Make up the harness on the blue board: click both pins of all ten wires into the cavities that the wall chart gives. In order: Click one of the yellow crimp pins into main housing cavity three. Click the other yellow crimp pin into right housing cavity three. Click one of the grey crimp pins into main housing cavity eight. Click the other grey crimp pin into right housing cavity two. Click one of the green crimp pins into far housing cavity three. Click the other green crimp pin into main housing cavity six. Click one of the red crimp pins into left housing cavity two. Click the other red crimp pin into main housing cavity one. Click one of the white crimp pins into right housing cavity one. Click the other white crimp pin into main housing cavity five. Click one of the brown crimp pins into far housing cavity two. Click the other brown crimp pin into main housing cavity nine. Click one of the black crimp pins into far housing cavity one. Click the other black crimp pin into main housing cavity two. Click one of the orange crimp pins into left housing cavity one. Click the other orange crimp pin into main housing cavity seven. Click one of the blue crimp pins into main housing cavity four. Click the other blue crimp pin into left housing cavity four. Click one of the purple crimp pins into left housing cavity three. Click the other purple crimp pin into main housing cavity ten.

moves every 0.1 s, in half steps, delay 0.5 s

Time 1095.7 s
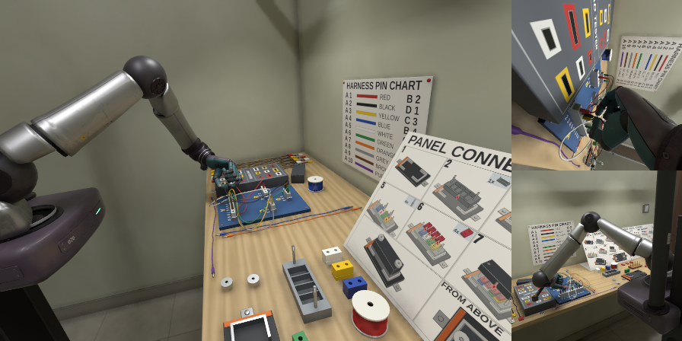C521 R467583437514562423598500518000t517537606i518557608m506543574r490540566l479539559e433489405

Rt501505500
Rt501503498i501496497
Rt502510494i502489493m500500497r500500498l500500498
Rt503516489i504484488r500500497
Ri503484488m500500497l501500497
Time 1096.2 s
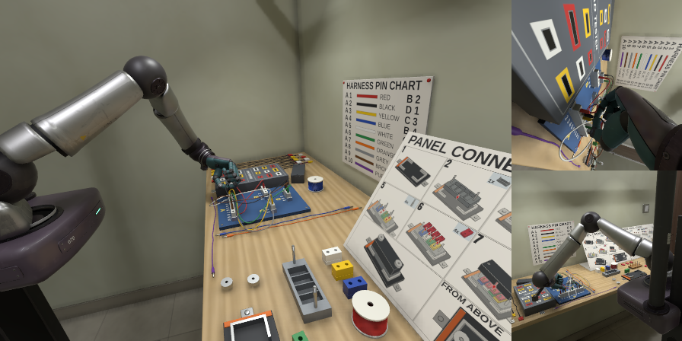C521 R467583437514562423598500518000t517538607i519552608m506543574r490540566l479539559e433489405

Rt502516490m500500497r500500497
Rm500500497r500500497l501501498
R498500496t503516490m500500497l500500498
R496506497i504484488m500500497r500500497l500500498
R496514497t503517489i504484487m500500497l500500498
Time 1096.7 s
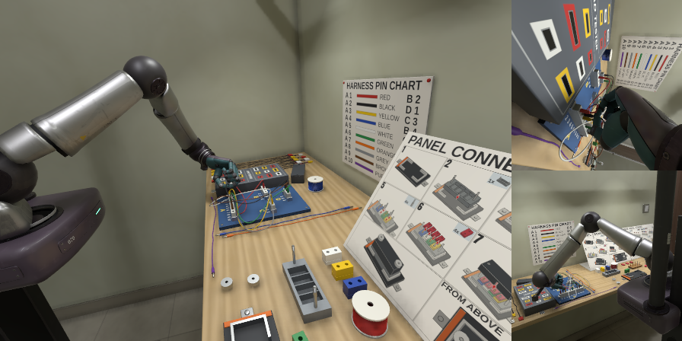C521 R467583437514562423598500518000t518541606i520549607m506543572r490540564l479539558e433489405

R494520496m500500497r500501497l500501498
R492526497m500500497l500501498
R491530495r500501498l500501498
R491530495i504484488m500501498r500501498
R491522495l500501499
R488520494t503514492i503486490m500501499r499501499
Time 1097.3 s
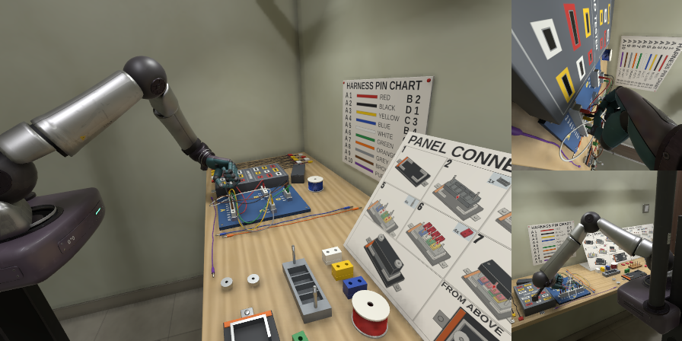C521 R467584437515562423598500518000t517541605i519550607m507544567r490540560l479540554e433489405

R490520498t503511495i503488493m500501500r499502500e506516504
R491520500t503508497i502490495m500500502r500501501l500500501
R494520501t502505498i501493497m500499503r500500502l501499502
R496520500t502502500i501495499m500499504r500499503l501499503
R497520499i500495498m500499504r500499504l501499503
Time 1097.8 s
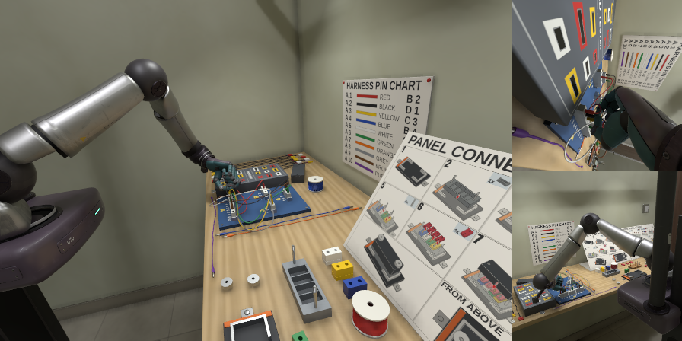C521 R467586437515562423598499518000t516542604i520550606m507544563r490541556l478541551e433490406

R498518501t502503499
Rt504504499i500494497
Rt505505499i501493496
hold
Rt506506498i502492495
